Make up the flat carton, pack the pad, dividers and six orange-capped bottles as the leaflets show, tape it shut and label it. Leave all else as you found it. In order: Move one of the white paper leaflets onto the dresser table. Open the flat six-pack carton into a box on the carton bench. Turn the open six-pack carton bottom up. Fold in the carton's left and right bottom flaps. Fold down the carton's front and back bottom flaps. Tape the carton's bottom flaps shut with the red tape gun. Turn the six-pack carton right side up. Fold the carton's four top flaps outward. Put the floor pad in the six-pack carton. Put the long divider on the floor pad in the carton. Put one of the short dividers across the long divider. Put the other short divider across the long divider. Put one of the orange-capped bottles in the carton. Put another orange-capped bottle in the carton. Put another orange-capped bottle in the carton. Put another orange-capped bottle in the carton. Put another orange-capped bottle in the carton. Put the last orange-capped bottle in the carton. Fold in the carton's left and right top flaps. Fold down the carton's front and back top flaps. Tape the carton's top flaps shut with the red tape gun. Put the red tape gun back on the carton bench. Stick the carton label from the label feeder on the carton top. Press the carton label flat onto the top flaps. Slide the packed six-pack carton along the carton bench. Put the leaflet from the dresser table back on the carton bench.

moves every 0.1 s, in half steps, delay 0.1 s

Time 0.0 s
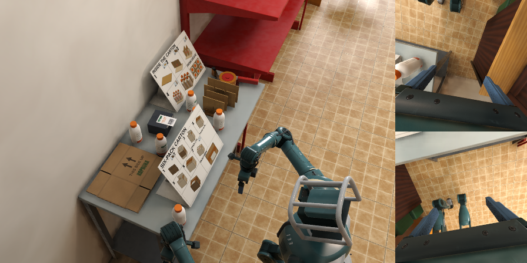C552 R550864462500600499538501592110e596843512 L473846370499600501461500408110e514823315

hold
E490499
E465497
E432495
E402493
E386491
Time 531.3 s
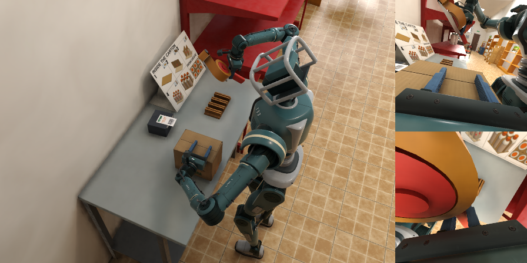C552 R535827603480598497474497597022e612785637 L503852509542503591591500458067e508813400

R438490496504476524500
R438490496506476524500
R436488492506474524500
R438488492505474522500e475488498
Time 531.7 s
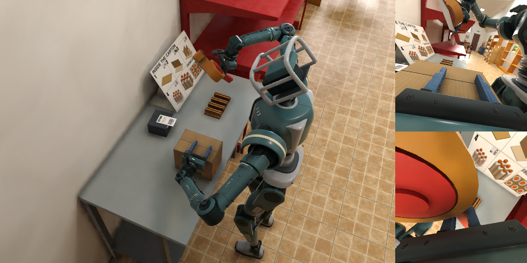C552 R522825602465594497458488590022e607784638 L503852509542503591591500458067e508813400

R440488491508474523500
R438486492508476523500
R441484488508474523500
R443482487508474523500
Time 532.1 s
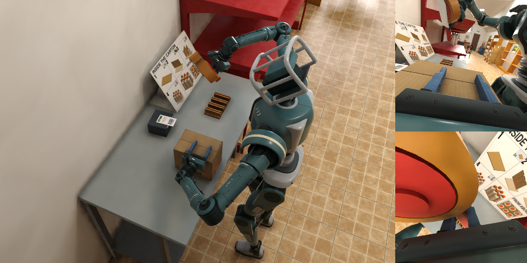C552 R509823600452588494445475580022e602782637 L503852509542503591591500458067e508813400

R444484487509476522500
R446486486509476522500
R448484485510474524500
R449482482510474524500
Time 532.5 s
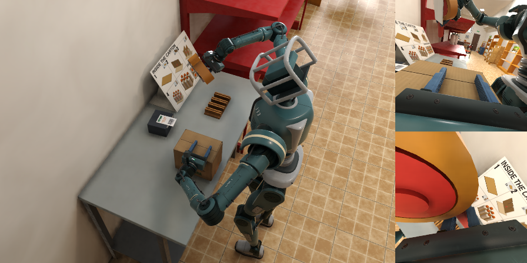C552 R498820597440579491436459566022e597782637 L503852509542503591591500458067e508813400

R448480481512476523500
R450482480511476521500
R451480477512476523500e476494495
R451478477512476523500
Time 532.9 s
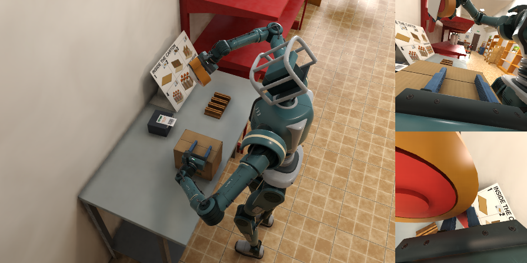C552 R489817594431571487434445551022e593783636 L503852509542503591591500458067e508813400

R453478476512476523500
R455478476512478523500
R459478474512478523500
R460478471513478525500
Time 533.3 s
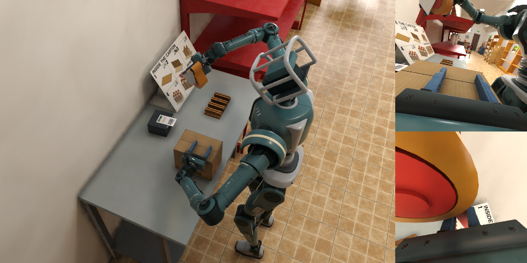C552 R478812588421558480439427531022e586782635 L503852509542503591591500458067e508813400

R460478473515478524500
R463478474514480522500
R479486485505488513500
R493496494500496504500
